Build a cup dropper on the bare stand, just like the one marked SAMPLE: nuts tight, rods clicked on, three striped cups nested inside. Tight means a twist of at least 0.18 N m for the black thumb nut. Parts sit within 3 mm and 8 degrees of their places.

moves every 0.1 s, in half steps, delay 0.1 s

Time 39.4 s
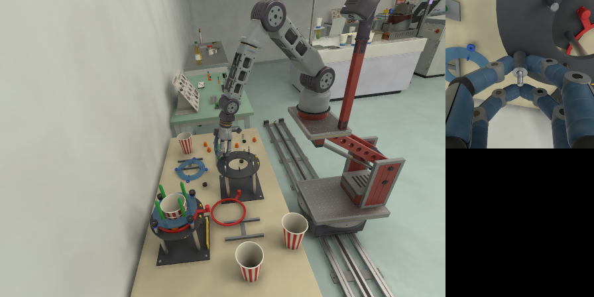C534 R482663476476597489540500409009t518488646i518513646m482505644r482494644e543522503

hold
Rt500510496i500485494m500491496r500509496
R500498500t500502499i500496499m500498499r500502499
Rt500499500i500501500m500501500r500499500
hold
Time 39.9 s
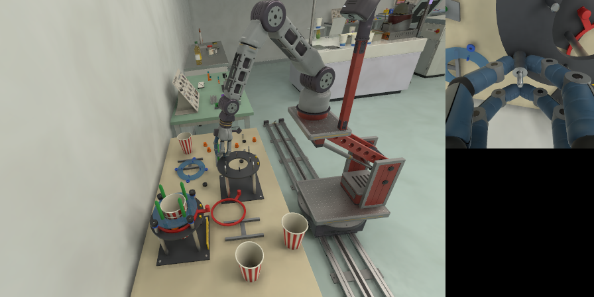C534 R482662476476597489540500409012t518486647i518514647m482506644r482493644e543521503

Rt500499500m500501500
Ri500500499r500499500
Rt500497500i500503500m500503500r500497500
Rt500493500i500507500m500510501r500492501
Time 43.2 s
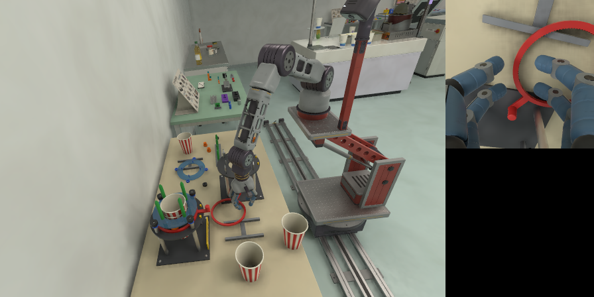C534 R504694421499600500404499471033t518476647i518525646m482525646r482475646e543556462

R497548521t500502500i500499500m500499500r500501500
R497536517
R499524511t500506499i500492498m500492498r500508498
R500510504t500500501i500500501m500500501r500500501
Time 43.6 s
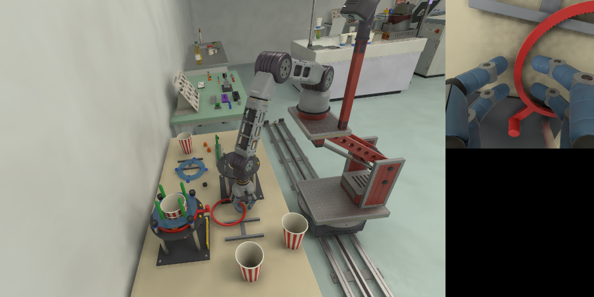C534 R504703425498600499404498472027t518479647i518522646m482522646r482478646e541560461

Rt500499500i500500501m500500501r500500501
R500500500
hold
Rt500502500i500498500m500498500r500502500
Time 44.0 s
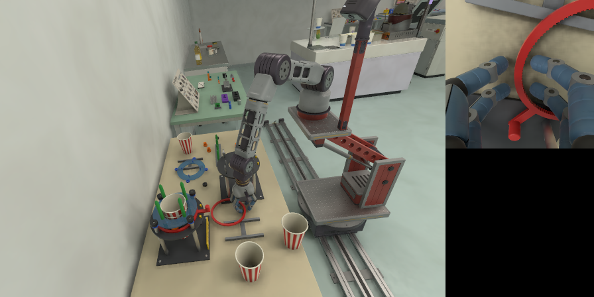C534 R504704425498600499404497472025t518479646i518521647m482520647r482480647e541561461

Rt500504500i500495500m500495500r500505500
Rt500504500i500495500m500495500r500505500
Rt500505500i500495500m500495500r500505500
Rt500504500i500495500m500495500r500505500
Rt500504500i500495500m500495500r500505500
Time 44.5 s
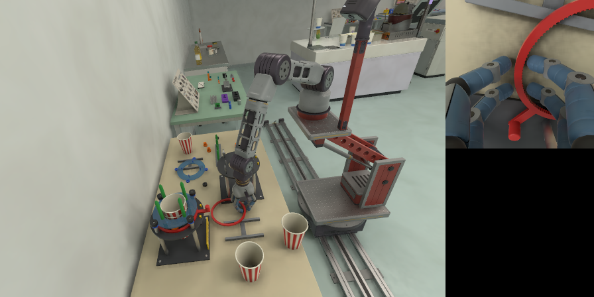C534 R504704425498600499404497472014t518485646i518515647m482515647r482485647e541561461

Rt500505500i500494500m500495500r500505500
Ri500494500m500495500r500505500
Rt500502500i500499500m500494500r500501500
Rt500509496i500485493m500486493r500514493
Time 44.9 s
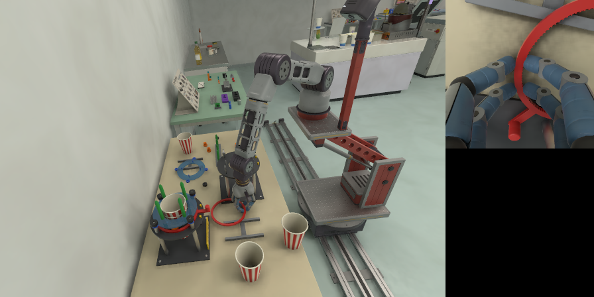C534 R504704425498600499404497472007t518489647i518511648m482510648r482489648e541561461

Rt500519490i500472484m500473484r500528484
Rt500526484i500463475m500465475r500537475
Rt500525485
Ri500465477m500466477r500535477
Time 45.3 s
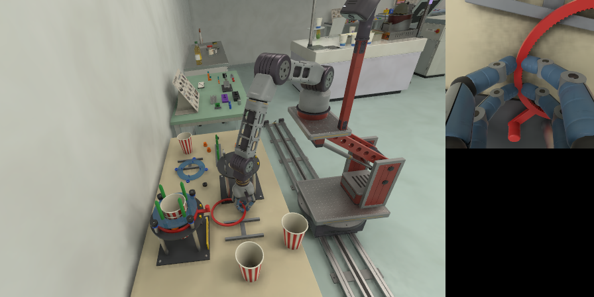C534 R504704425498600499404497472002t519491646i518509646m482508646r482491646e541561461

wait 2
R504484493501500498500
R511468481503502495500
R522454460502510497500
R532448442501516498500
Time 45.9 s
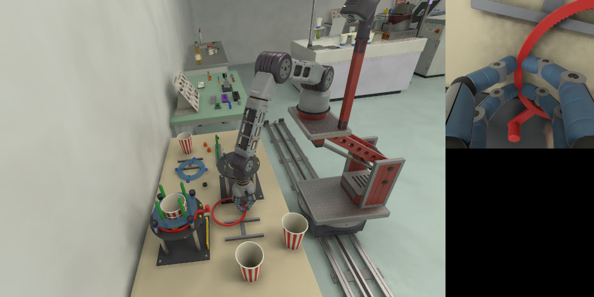C534 R505700423500600500404500473002t519491645i518509646m482508646r482491646e543558460

R540442433500524500500
R538440436500530500500
R528428445498536499500
R518418460498542499500
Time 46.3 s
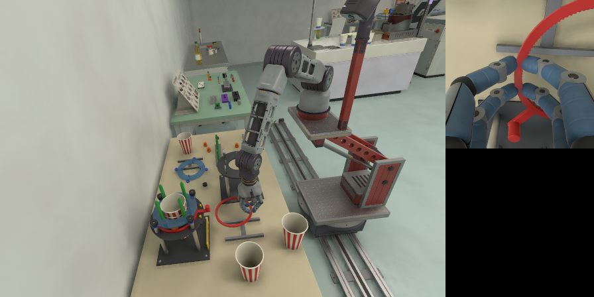C534 R513688409500600500400500491002t519491645i518509646m482508646r482491646e552551457

R508410473500544500500
R504406484500544500500
R502404497501542498500
R503406504501538498500
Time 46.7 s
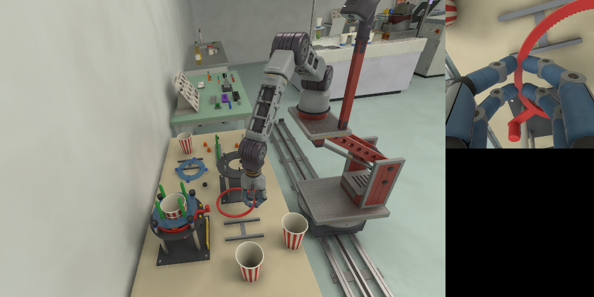C534 R514669404500600500403500523002t519491645i518509646m482508646r482491646e557540461

R502420505500532500500
R503436506500526500500
R502456505500518500500
R500472504500510500500
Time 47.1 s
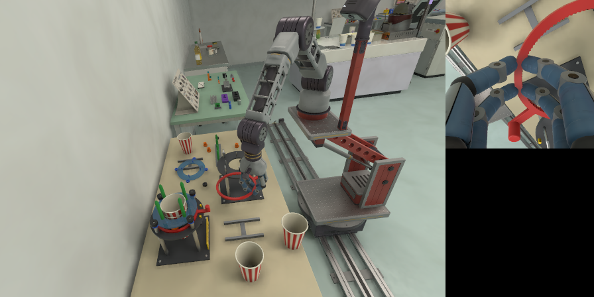C534 R515653405500600500410500543002t519491645i518509646m482508646r482491646e560532466

R501486503
R501496503501502498500
R500500500
hold
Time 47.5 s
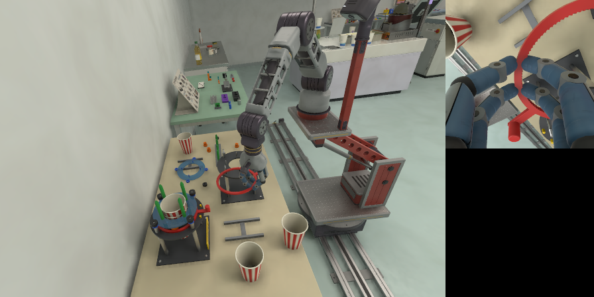C534 R515651406500600500411500546002t519491645i518509646m482508646r482491646e561531467

R501500503
R499500518500502500500
R500498537500506500500
R501494564500512500500
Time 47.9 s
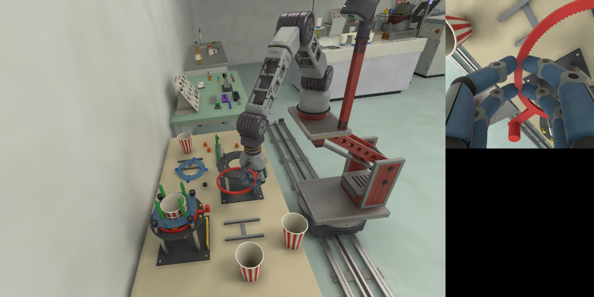C534 R515651408500600500412500547002t519491645i518509646m482508646r482491646e561529468

R503494586502514501500
R503496598502516501500
R503500598500516500500
R502502599500516500500
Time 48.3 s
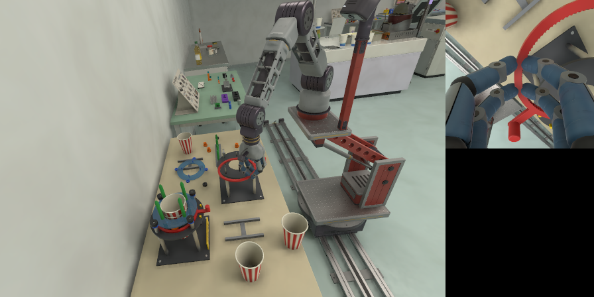C534 R516650426500600500417500556002t519491645i518509646m482508646r482491646e561521479

R502506595500516500500
R501508581502514501500
R501506564502510501500
R502504547501508498500
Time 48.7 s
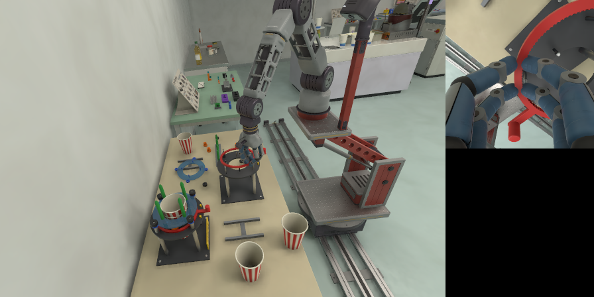C534 R516651444500600500424500565002t519491645i518509646m482508646r482491646e561515487

R501502530
R499502513502502501500
hold
R500500500
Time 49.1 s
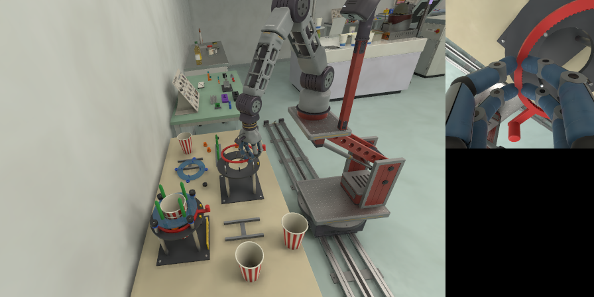C534 R517651450500600500426500567002t519491645i518509646m482508646r482491646e561515489

hold
hold
R497506501
R496514500
R496524500
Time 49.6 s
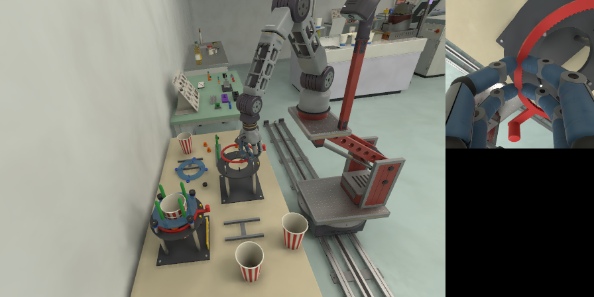C534 R516652450500600500426499567002t519491645i518509646m482508646r482491646e560515488

R498532499
R500542500t499523486i501465476m501465476r501535478
R500546500
R500538500
